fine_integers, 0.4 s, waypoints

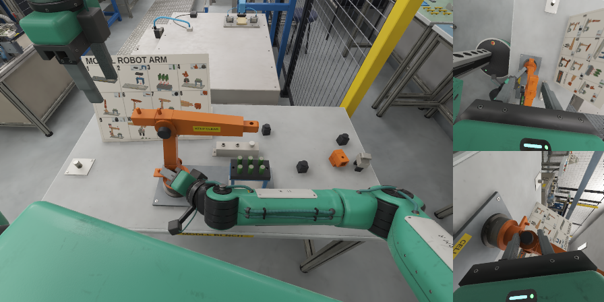R 374 261 116, 38 84 -40, -13 48 87, 39. L 370 328 402, 0 0 -100, 97 25 0, 58. Base. Head 17 52. Camera 125 25 624, 59 18 -79, 29 -96 0
37354,26117,11591,1233,23398,14277,3907,37003,32775,40197,19178,24850,33,5798,0,0,0,2962,9060

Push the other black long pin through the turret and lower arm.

36806,23520,12165,1231,23577,14033,4018,37110,32780,40162,19183,24855,32,5798,4,-2,-2,2943,9061
